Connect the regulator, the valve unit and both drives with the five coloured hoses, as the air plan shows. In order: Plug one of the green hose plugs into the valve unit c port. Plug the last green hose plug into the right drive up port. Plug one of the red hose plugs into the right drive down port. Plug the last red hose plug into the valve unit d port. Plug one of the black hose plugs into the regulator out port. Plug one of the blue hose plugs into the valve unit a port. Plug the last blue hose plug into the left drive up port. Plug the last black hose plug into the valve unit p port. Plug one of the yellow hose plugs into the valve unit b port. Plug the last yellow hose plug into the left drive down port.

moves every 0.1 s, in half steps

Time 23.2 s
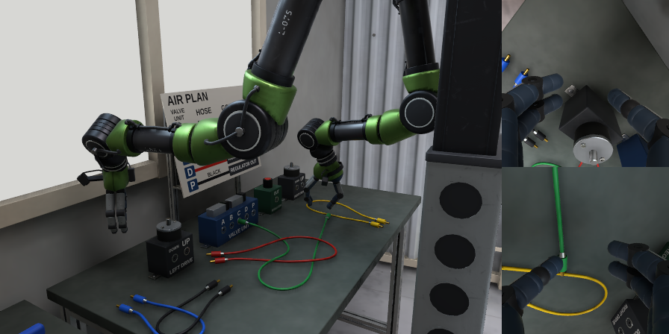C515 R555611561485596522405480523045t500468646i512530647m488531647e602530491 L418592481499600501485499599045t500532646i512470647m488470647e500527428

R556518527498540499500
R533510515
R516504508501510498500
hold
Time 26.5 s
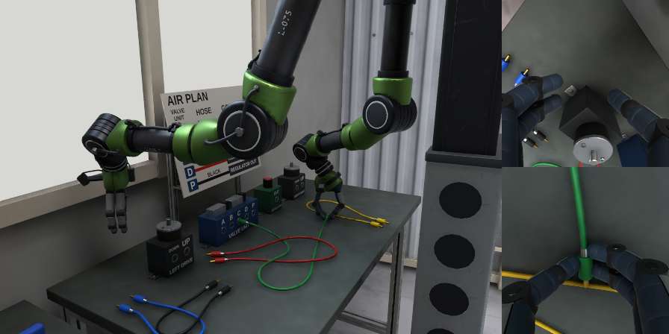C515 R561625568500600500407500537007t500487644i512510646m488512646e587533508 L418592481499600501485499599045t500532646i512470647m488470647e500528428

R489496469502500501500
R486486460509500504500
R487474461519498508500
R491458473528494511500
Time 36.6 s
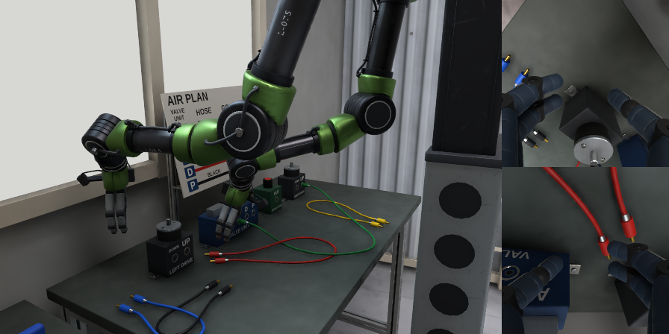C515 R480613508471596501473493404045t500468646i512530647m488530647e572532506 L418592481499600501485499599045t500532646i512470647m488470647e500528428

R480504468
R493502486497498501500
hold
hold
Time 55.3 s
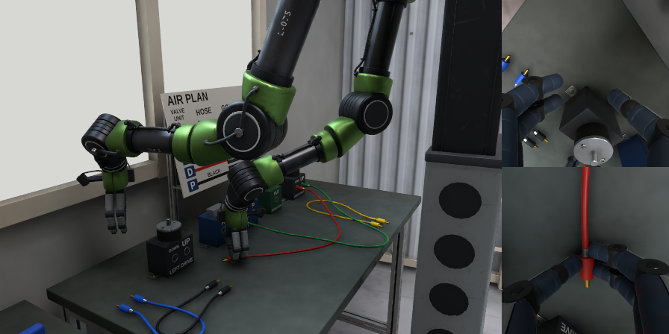C515 R486623496494600500542502409006t500489644i512512646m488513647e572532504 L418592481499600501485499599045t500532646i512470647m488470647e500528428

R526438529495518544500
R546438561492538538500
R558442590491558528500
R568456611488572514500
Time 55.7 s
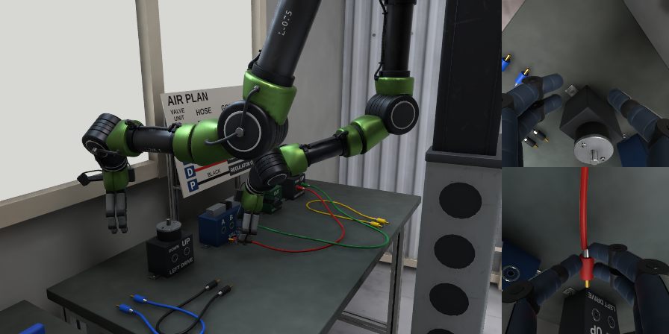C515 R490614503474596499528506404006t500489644i512512646m488513647e590533510 L418592481499600501485499599045t500532646i512470647m488470647e500528428

R573470619485578505500
R575490623482578491500
R573506622479578481500
R555520617478570471500
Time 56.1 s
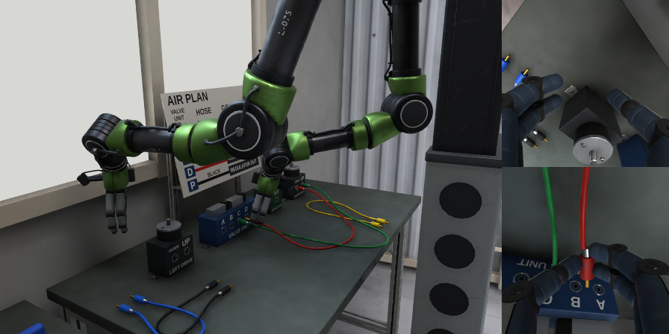C515 R503610526474597502478496403006t500489644i512512646m488513647e597533509 L418592481499600501485499599045t500532646i512470647m488470647e500528428

R531526606479558467500
R500528581480536468500
R478524555481518474500
R479514529
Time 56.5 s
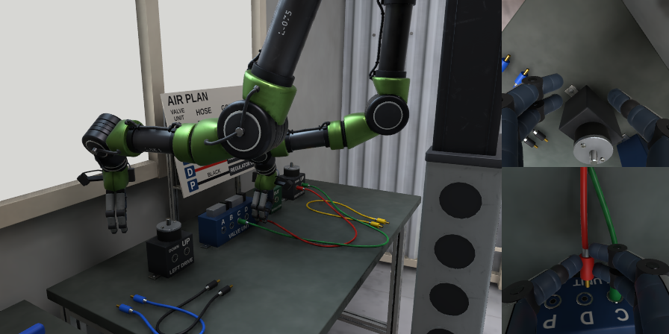C515 R506615541492599494452490413006t500489644i512512646m488513647e583533510 L418592481499600501485499599045t500532646i512470647m488470647e500528428

R488504511
R499500502499500497500
R503498499
hold
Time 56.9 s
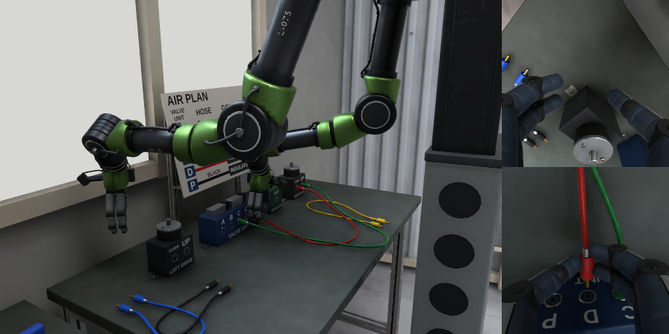C515 R504615543495600491451490413006t500489644i512512646m488513647e578533511 L418592481499600501485499599045t500532646i512470647m488470647e500528428

R500498500
R492498505
R487496508
R486496510500498500500
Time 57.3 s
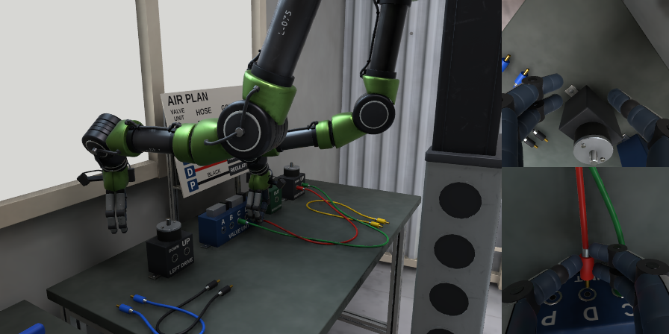C515 R503615543495600491451490413006t500489644i512512646m488513647e577533511 L418592481499600501485499599045t500532646i512470647m488470647e500528428

R490496508
R491498506
R491498506500500500500
R490498508
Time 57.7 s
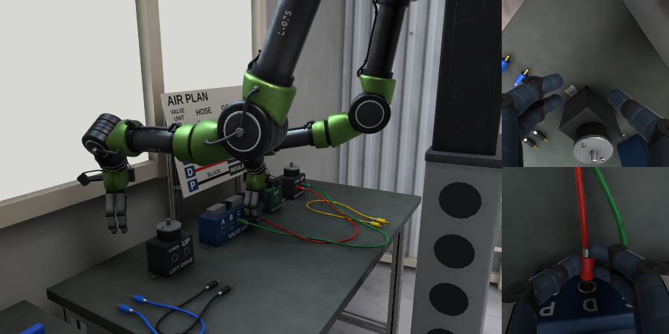C515 R501615545496600491452490413006t500489644i512512646m488513647e575533512 L418592481499600501485499599045t500532646i512470647m488470647e500528428

R490498508
R490498508
R487498508
hold
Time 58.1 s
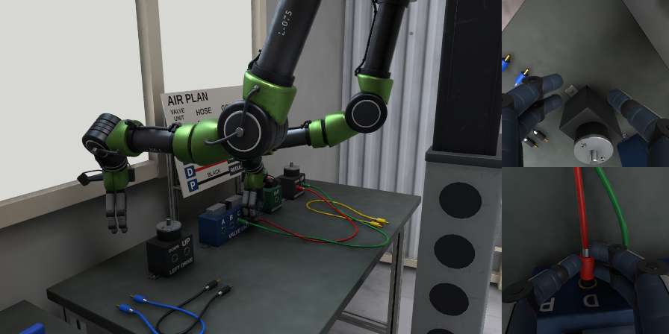C515 R500615546496600491452490413006t500489644i512512646m488513647e573532513 L418592481499600501485499599045t500532646i512470647m488470647e500528428

hold
hold
hold
hold
R488496507
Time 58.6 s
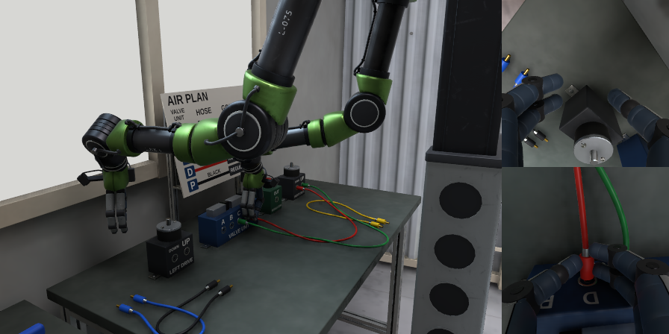C515 R499615546496600491452490413006t500489644i512512646m488513647e572532513 L418592481499600501485499599045t500532646i512470647m488470647e500528428

R481494514
R475494517
R470492521
R467492521
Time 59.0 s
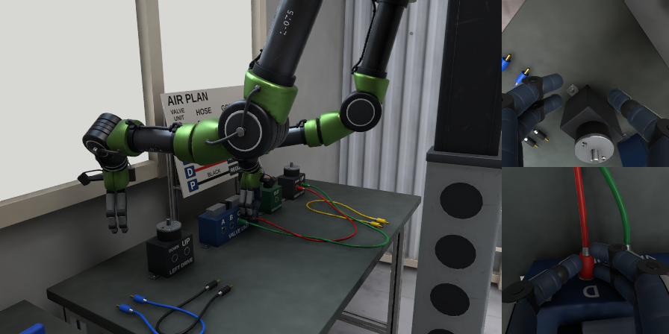C515 R498615547498599490452490413006t500489644i512512646m488513647e569532514 L419592481499600501485499599045t500532646i512470647m488470647e500528428

R471492519
R471492519
R472492517
R481494511
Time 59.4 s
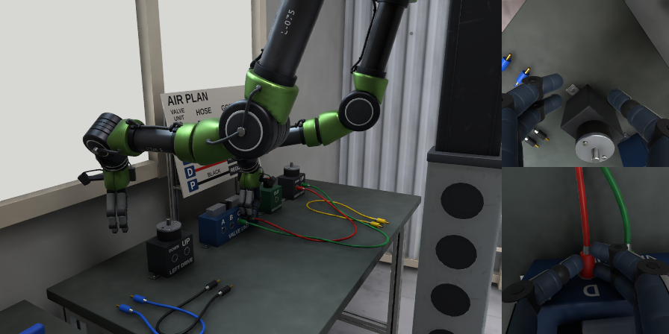C515 R498615547498599490452490413006t500490644i512513647m488514647e568531514 L419592481499600501485499599045t500532646i512470647m488470647e500527428

R490496505
R497498501
R505500496
R506502494
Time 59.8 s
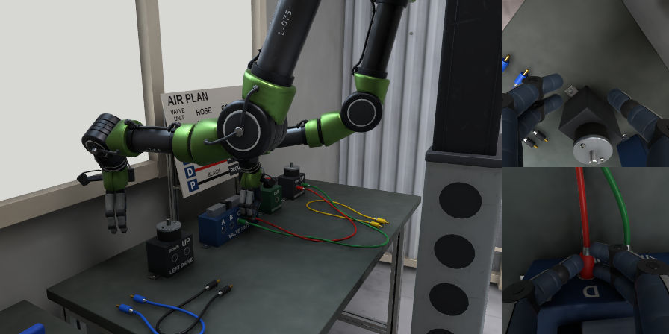C515 R498615547496600491452490413006t500490644i512512647m488513647e570532514 L418592482499600501485499599045t500532646i512470647m488470647e499527428

R508502495
R508502495
hold
hold
hold
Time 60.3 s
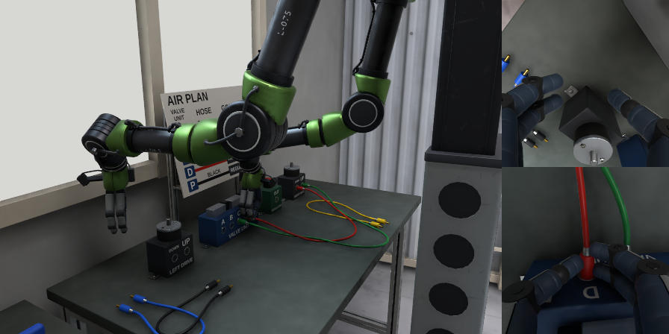C515 R498615547495600491452490413006t500490644i512512647m488513647e572532513 L418592481499600501485499599045t500532646i512470647m488470647e500528428

R505500496t500519490i500482492m500482492
Rt500508496i500492496m500491496
R505498496t500494500i500504499m500502499
Rt500490501i500508500m500507500
Rt500489501i500509500m500507500
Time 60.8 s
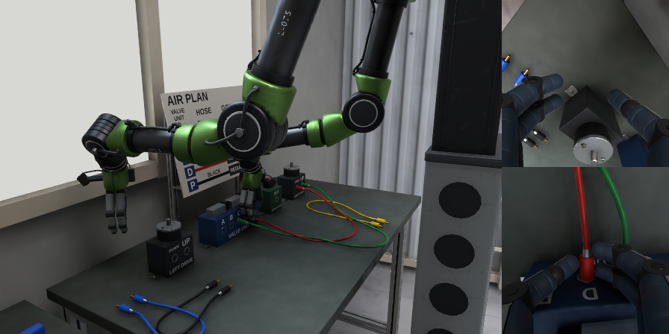C515 R498615546496600491452490413017t500483644i512517646m488517646e572532513 L418592481499600501485499599045t500532646i512470647m488470647e500528428

R503500499i500506501
Rt500497501i500502500m500502500
R502496501
R504480501t500501500
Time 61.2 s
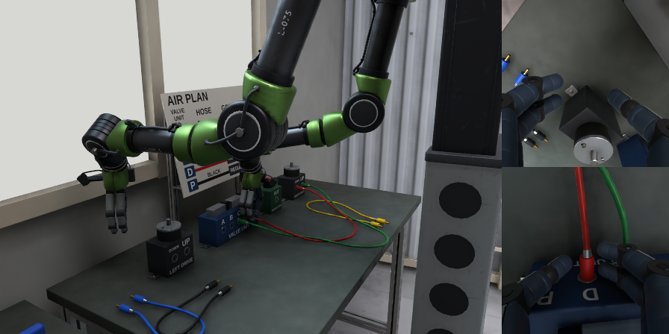C515 R498615547496600491452490413025t500478646i512520646m488520646e572532513 L418592481499600501485499599045t500532646i512470647m488470647e500528428

R512462496503500502500t500496500i500505500m500505500
R528446483515502514500t500490500i500510500m500510500
R540438461526508526500t500491500
R533448428521526533500
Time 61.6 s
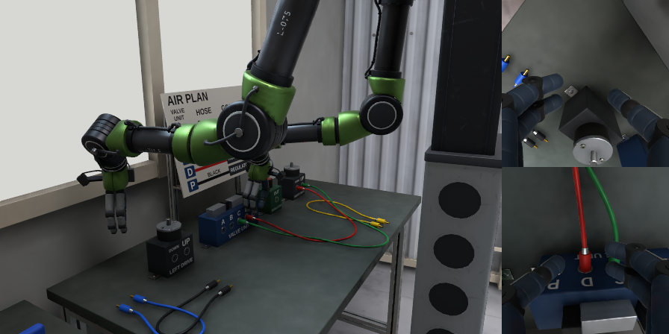C515 R502606543486599501450494414042t500470646i512529646m488529647e582533510 L418592481499600501485499599045t500532646i512470647m488470647e500528428

R511462399510546533500
R484484382491564528500
R464498376477572521500
R452504376469576515500
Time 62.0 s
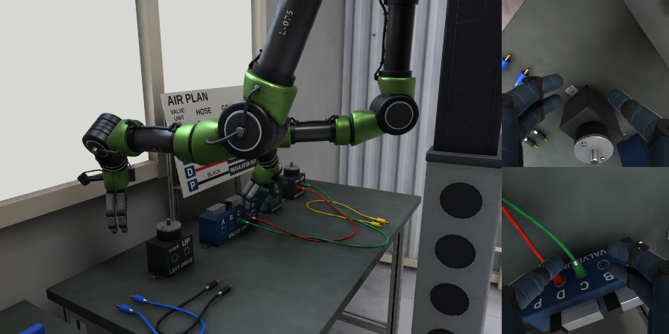C515 R501603526472596505427483433045t500469645i512530646m488530647e589533509 L418592481499600501485499599045t500532646i512470647m488470647e500528428

R449508376465576510500
R451512375462576506500
R453514374462576504500
R453518374461576501500
